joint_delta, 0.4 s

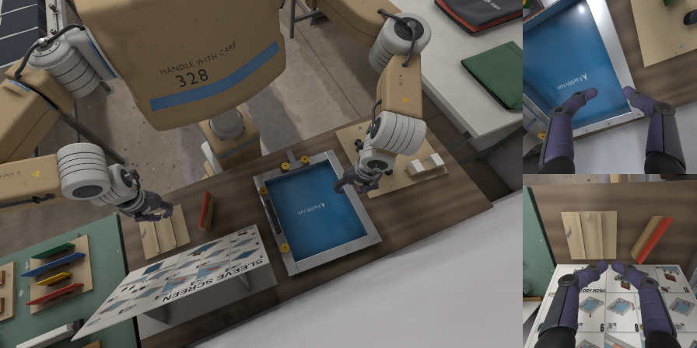R joints 93 55 -98 139 -85 -4 95, 260 -312 161, 0 0 -100, 20 98 0, 4, tips 0 -11 146, 0 10 146. L joints 82 15 -91 62 -83 -5 16, 460 196 111, 0 0 -100, 52 85 0, 37, tips 0 27 146, 0 -27 147. Torso joints 631. Base. Camera 583 -123 836, -39 15 -91, 50 86 -7

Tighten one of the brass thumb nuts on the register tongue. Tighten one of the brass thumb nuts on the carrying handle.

R500500500501500499501501i500500500 L500499500499499500500499t500500500i500500500 B500504599
